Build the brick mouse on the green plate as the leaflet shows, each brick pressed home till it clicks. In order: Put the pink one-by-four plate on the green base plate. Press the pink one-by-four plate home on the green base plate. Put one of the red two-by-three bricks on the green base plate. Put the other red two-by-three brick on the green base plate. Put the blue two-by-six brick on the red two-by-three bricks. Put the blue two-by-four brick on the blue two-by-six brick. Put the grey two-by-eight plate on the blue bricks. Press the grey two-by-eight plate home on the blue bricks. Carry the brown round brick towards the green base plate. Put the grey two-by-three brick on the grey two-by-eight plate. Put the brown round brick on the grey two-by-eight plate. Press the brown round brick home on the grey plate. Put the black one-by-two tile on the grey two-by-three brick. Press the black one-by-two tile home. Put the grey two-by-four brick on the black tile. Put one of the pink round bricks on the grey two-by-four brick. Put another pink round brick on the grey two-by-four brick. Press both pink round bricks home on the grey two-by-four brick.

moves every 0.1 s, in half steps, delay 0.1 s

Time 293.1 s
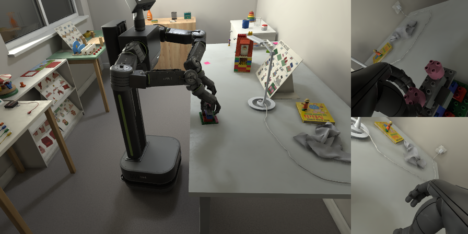C533 R531651494500600500598500478049t513509605i520570605m506570605r492534556l482533550e436595478 L535661550500600497406501533025t513478604i520440605m505441605r491464547l482465543e528602633

Li499505499
hold
Li499506499
Lt501487497m499507498
L496498502502498499500t501486496i499507498
L496498502502496499500
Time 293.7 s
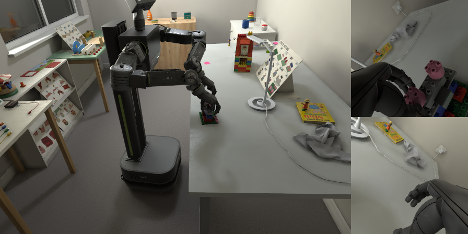C533 R531651494500600500598500478049t513509605i520570605m506570605r492534556l482533550e436595478 L535661550500600496406501533025t513478604i520440605m505441605r491464547l482465543e528603633

L496500502
L497502504t501485496m501508497
Lt501484495i499508498
L499502503i499509498m500509497
hold
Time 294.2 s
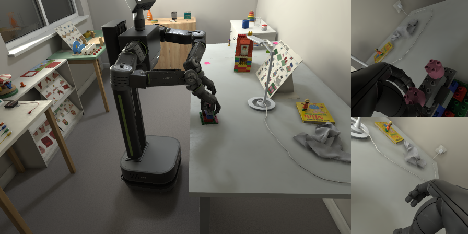C533 R531651494500600500598500478049t513509605i520570605m506570605r492534556l482533550e436595478 L535661550500600497405501531025t513478604i520440605m505441605r491464547l482465543e528603632

Lt501483495
hold
L498502501
L496504502
L497506504
L499508503t501484496i499508499m500508498
L499508503
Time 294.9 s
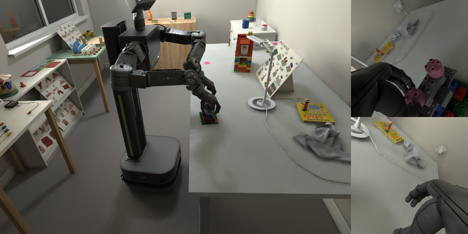C533 R531651494500600500598500478049t513509605i520570605m506570605r492534556l482533550e436595478 L535662550500600497405501531025t513478604i520441605m504441605r491464547l482465543e528604632

hold
Lt501485496i499507499m501507498
L499502503t501487497i500506499m501506498
L498500501t500489497i500505499m501505498
Lt500490498
Lt500491498i499504499m500504499
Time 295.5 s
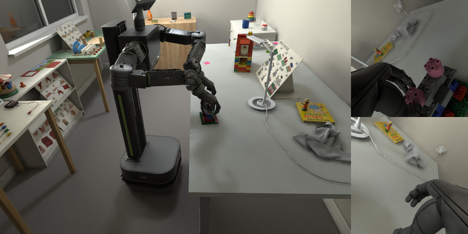C533 R531651494500600500598500478049t513509605i520570605m506570605r492534556l482533550e437595478 L535662550500600497405501531025t513479604i520441605m505441605r491464547l482465543e528604632

hold
Lt500489497m500505499
hold
L499500503t500494499i500503500m500503500
L499498503t500501500i500501500m500501500
L499496503i500499500m500499500
L498496501t500502500i500498500m500498500
L498490501t500502500i500497500m500497500
L498480501t500503500i500497500m500497500
L498472501499506498500t500505500i500497500m500496500r500502502l500500501
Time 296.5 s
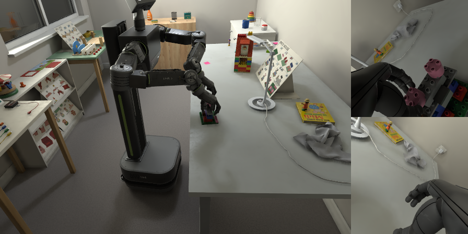C533 R531651493500600500598500478049t513509605i520570605m506570605r492534556l482533550e436595478 L535662550500600497405501531031t513481604i520438605m505438605r491464547l482465543e528603632

L499470498499518498500m500498500r500501502l500502505
L500476496499532498500r500502505l500501503
L498484492499544498500r500500504e508474519
L500492491499552498500r500500502l500500501e509474520
L499496489499556498500r500500502
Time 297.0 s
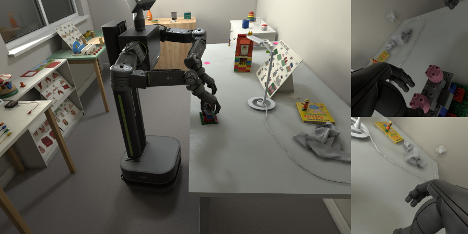C533 R531651494500600500598500478049t513509605i520570605m506570605r492534556l482533550e436595478 L535656549501600497412502547038t513486604i520435605m505435605r491466552l481466546e529600635

L499496489499558498500l500500501
L499496489499560498500r500500502l501500501
L501498488498560496500r500500502l501500501
L501498488498560496500l500500501e504498516
L501500488496560497500l500500501e503498510
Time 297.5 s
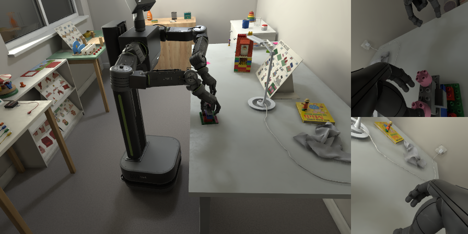C533 R531651494500600501598500478049t513509605i520570605m506570605r492534556l482533550e436596478 L535656546501600497440503580038t513486604i520435605m505435605r491466554l482467548e531598640

L501498488497558499500l500500501
L501500490497556499500
L500500491497550499500
L501500493497542499500l500500501
L500502496497532499500
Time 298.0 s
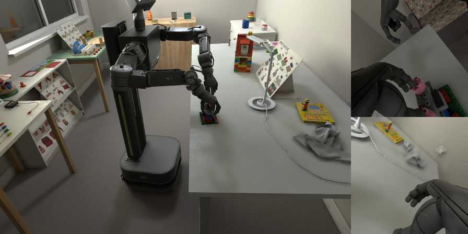C533 R531651493500600500598500478049t513509605i520570605m506570605r492534556l482533550e436595478 L535656542501600495483505599038t513486604i520435605m505435605r491466555l482467549e531599641

L499500498497522499500
Ll501501500
L498500501500504500500
hold
hold
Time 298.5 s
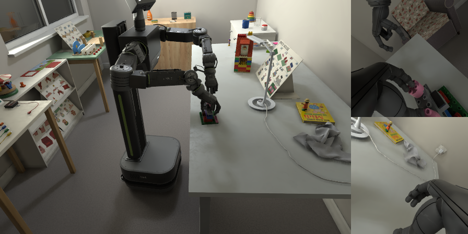C533 R531651494500600500598500478049t513509605i520570605m506570605r492534556l482533550e436595478 L536657542500600494496506600038t513486604i520435605m505435605r491466555l482467550e531601641

hold
L497498504
hold
L497502504
L499506503
L499510503
L499510503
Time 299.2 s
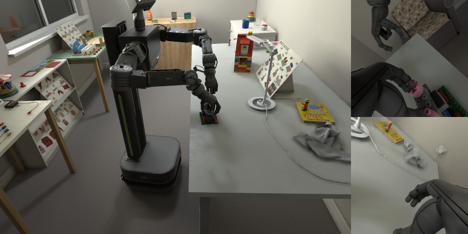C533 R531651494500600500598500478049t513509605i520570605m506570605r492534556l482533550e436595478 L536657542500600494496506600038t513486604i520435605m505435605r491466555l482468550e531601641

L496512502
L496514502t499500500e498502492
L499516503
L499518503m501499501
Li500498500m501498501
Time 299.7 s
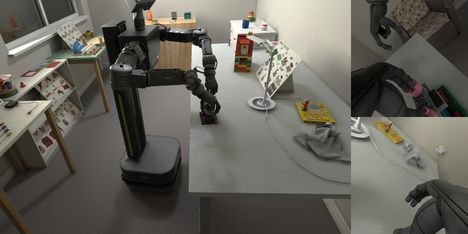C533 R531651494500600500598500478049t513509605i520570605m506570605r492534556l482533550e436594478 L536659542500600494496506600037t513486604i520437605m505436605r491466555l482468550e531601640

L498514501
L498508501i499497500
L499498503t499501501i499496501m500497502
L499486503
L499476503m500496502
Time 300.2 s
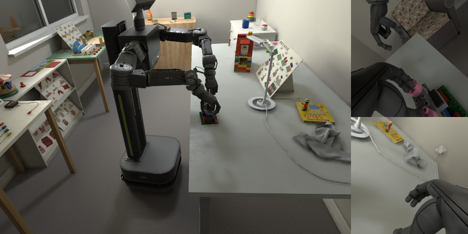C533 R531651494500600500598500478049t513509605i520570605m506570605r492534556l482533550e437594478 L536659542500600494496506600037t513486604i520435605m505437605r491466555l482468550e531601640

L496478502i500501500m500498500
Lm500501499
L497494504t500500499
hold
L499498503
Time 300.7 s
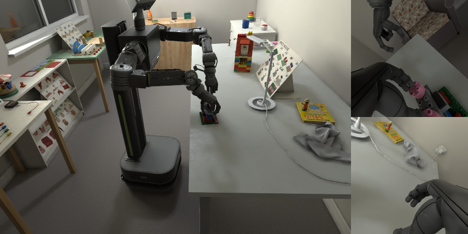C533 R531651494500600500598500478049t513509605i520570605m506570605r492534556l482533550e436594478 L536656542500600494496506600040t512487605i519434605m505434606r491466555l482468550e531600641

hold
hold
L497498504
L498498505
hold
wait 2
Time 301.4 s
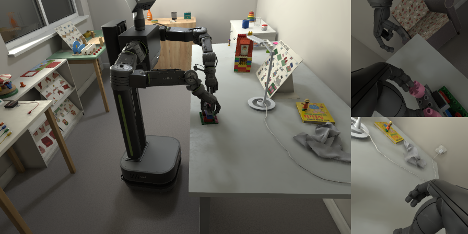C533 R531651493500600500598500478049t513509605i520570605m506570605r492534556l482533550e436594478 L536655542500600494496506600040t512487604i519434605m505434605r491466555l482468550e531599641

L497490504t501503500i501497500m500497500
L498478508t501509500i501492500m500491500
L502460520500494500500t500514500i500487500m500486500
L507448537502486499500t500517500i500484500m500484500
L516450571502472499500t500516499i500485499m500485500e508446561
